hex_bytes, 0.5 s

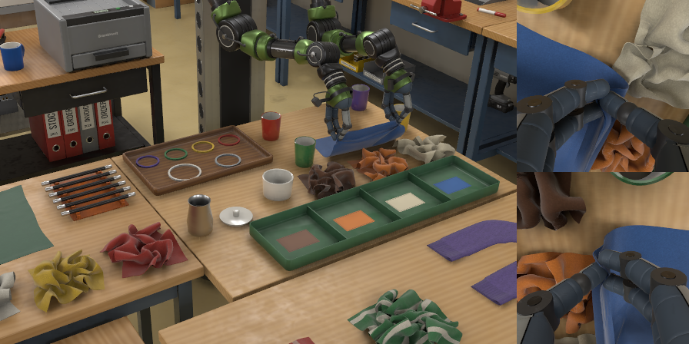R 247 916 1792, 7 99 -12, -51 14 85, 0, tips 0 -5 145, 12 5 147, -12 6 145. L 436 918 1907, 8 99 -12, 68 -14 -72, 0, tips 0 6 143, 12 -3 144, -12 -5 146. Base. Camera 1003, 1 50 86, 100 -1 0

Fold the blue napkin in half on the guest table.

7E69198527EF80B873FFF80080080080080080080080080081780C8AC80C7EE878FFF800800800800800800800800800800800800
